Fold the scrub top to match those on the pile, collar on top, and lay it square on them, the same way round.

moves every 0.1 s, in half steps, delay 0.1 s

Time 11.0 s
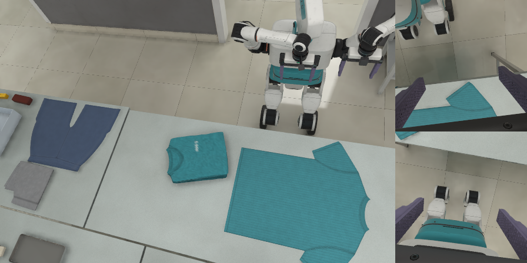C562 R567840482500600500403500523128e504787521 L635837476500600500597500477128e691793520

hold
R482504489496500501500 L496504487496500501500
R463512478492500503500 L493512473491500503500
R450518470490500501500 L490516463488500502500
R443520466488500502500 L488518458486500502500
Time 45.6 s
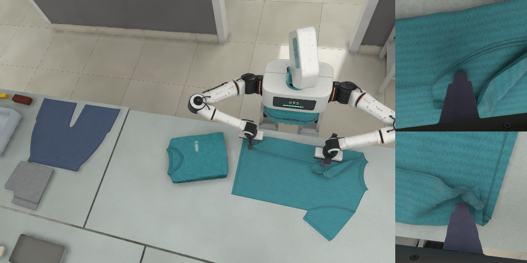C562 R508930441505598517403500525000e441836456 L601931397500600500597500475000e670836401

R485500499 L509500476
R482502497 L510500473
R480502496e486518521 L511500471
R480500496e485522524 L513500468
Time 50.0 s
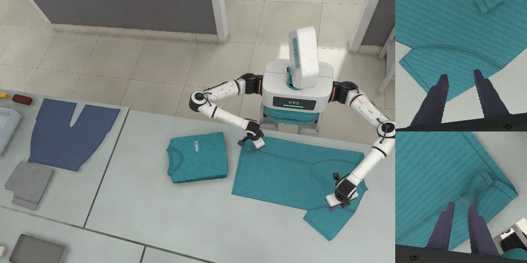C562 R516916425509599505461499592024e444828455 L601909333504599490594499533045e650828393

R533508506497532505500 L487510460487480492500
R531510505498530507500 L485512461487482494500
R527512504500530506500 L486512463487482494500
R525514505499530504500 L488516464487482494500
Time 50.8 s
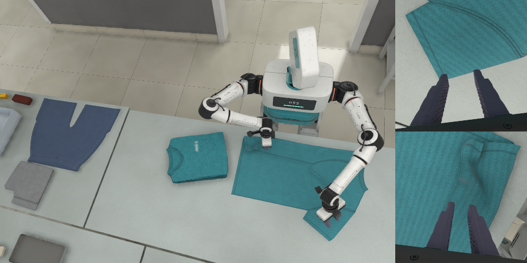C562 R527921427501600500505500600024e458823440 L595915316520595476581498559045e631832388

R503524501499520503500 L491516472490488495500
R502532499500518500500 L492516475492488494500
R500540500500516500500 L490514476492490496500
R498540501500514500500 L491514480493492498500
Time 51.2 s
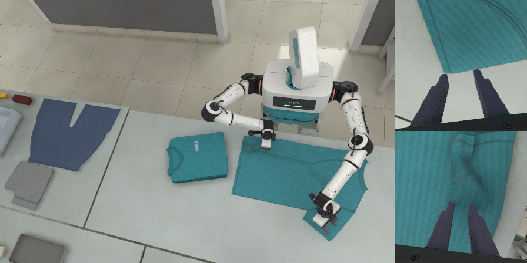C562 R527927427500600500520500598024e461824437 L593919310526592472575499566045e622839386

R500524500500508500500 L496508489
R500508500 L499504496497498499500
hold
hold
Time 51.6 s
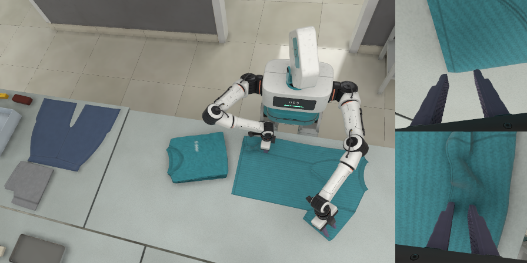C562 R527932427500600500525500597024e462827434 L593920308528591471572500569045e618842386

hold
hold
R492500501
R482500504
R476500504
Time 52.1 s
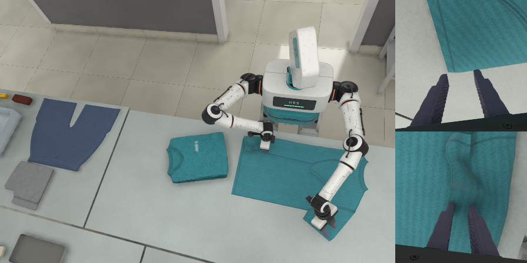C562 R526932427500600500525500597024e461827435 L593920308528591470572500569045e618842386

R474500504
R474500504
R472500505
R470500506
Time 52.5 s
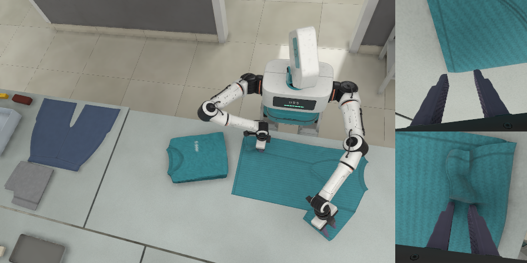C562 R520932428500600500525500597024e456828439 L593920308528591470572500569045e618842386

R468502506
R466502507e463520535
R464500506e461526540
R462500506e463526542
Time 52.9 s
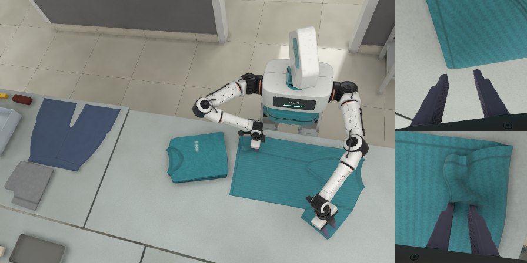C562 R513932430500600500525500597024e449830446 L593920308528591470572500569045e618842386

R462500506e461530547
R458502507e461534553
R454502509e462534559
R451500510e465528566
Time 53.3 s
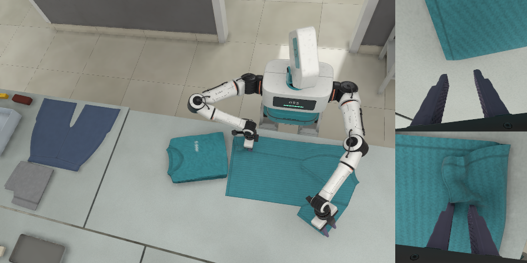C562 R504932431500600500525500597024e440837458 L593920308528591470572500569045e618842386

R447500511e471530571
R446500509e476530569
R450500508
R457500504
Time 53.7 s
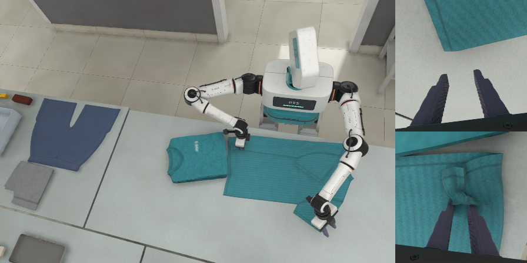C562 R491932434500600500525500597024e433845477 L593920308528591470572500569045e618842386

R466500501500500500506
R479492494
R489480487
R494462477
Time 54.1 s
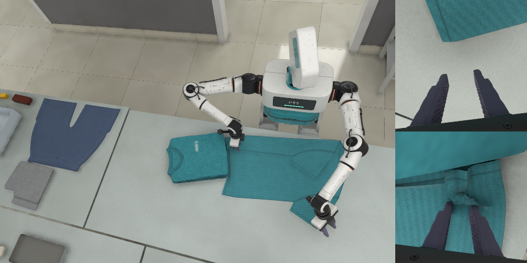C562 R486931433501600500525500597030e432846483 L593920308528591470572500569045e618842386

R497450472501500502508
R496454463
R496466455
R498476442
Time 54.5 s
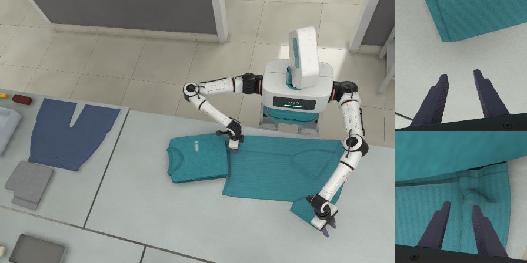C562 R485920425500600500525500597038e433841477 L593920308528591470572500569045e618842386

R499478427e517474444
R500482418e524470437
R499486414
R498490418
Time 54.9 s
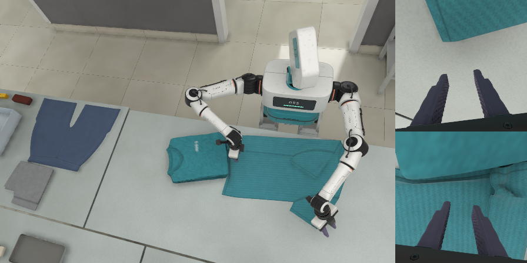C562 R485916410500600501525499597038e436837467 L593920308528591470572500569045e618842386

R496494425
R495500432
R493502439
R490508444
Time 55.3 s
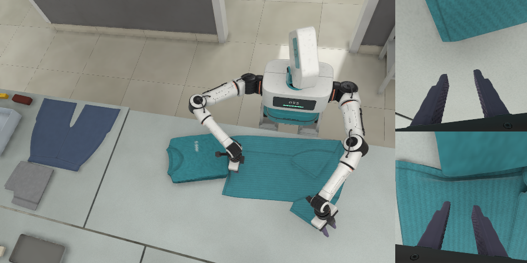C562 R484915393500600501525499597038e442835455 L593920308528591470572500569045e618842386

R491512448
R493514452
R493514454e518502473
R493518458e520500472
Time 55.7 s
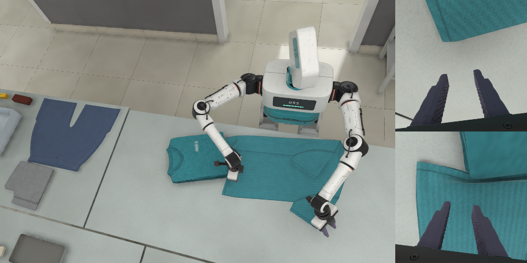C562 R482918382500600501525499597038e446837447 L593920308528591470572500569045e618842386

R492518463e517508475
R491520467
R492520469
R493518471
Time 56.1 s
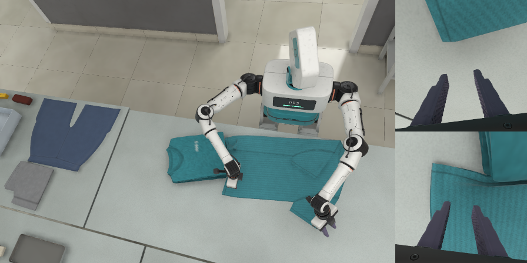C562 R480922374500600501525499597038e450839441 L593920308528591470572500569045e618842386

R494516475
R496510487
R499504496
hold
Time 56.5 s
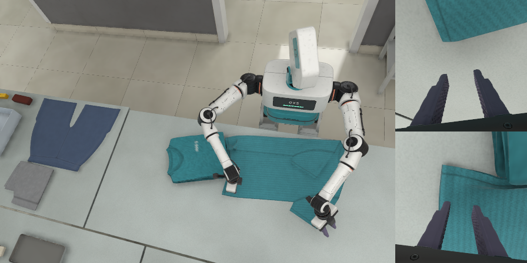C562 R479925370500600500525499597038e453841438 L593920308528591470572500569045e618842386

hold
L504494513503504501500
L507490527503506501500
L509488535503506503500
L511488539505508503500
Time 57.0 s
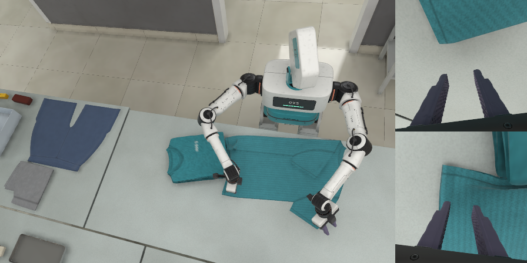C562 R479925370500600500525500597038e453841438 L593919311527592470574500567045e622839386

L512488542507508502500
L513490546508508504500
L514490550506510504500
L515490552508510504500
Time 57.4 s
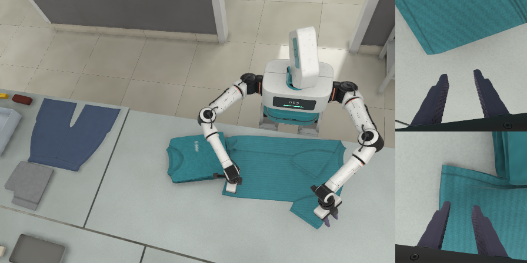C562 R479925370500600500525500597038e453841438 L596917320523593472578499562045e633833388

L516492554508510504500
L517494558508512504500
L517494560508512504500
L516494562510512505500e549484522
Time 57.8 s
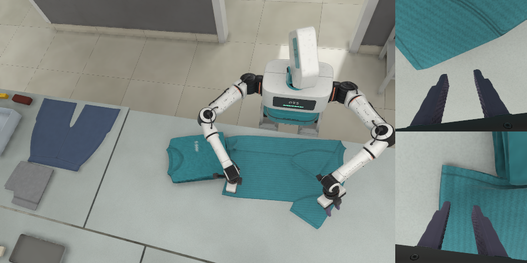C562 R479925370500600500525500597038e453841438 L599915332517595475584499555045e646828392

L517498564510512505500
L519498565509514503500
L519500565509514503500
L517500566510514505500
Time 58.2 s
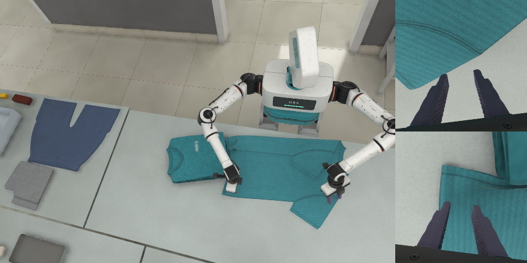C562 R479925370500600500525500597038e453841438 L603914347512597479589499546045e657826397

L518500568510514505500
L521502569509516503500
L521506571509516503500
L521510575511518503500e547524529
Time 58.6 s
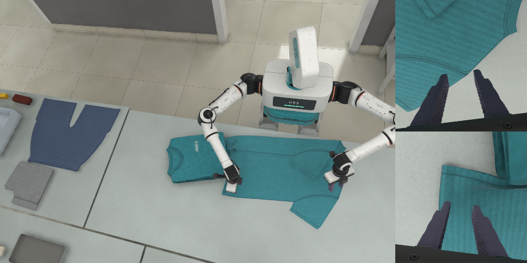C562 R479925370500600500525500597038e453841438 L608914362506599484594500535045e669827403

L523514577511518501500e545526529
L522518575511518501500
L519522570511518501500
L517524564511516501500
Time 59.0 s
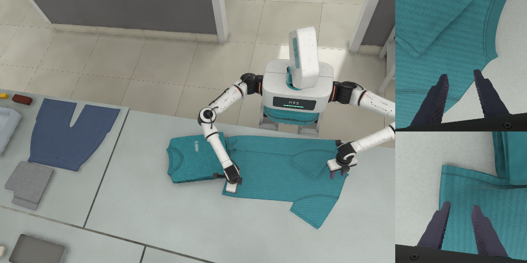C562 R479925370500600500525500597038e453841438 L612917378502600490598500522045e679832410

L515526552509516501500
L512526542509516501500
L508524531509514501500e513526508
L504524520507510502500e510524505
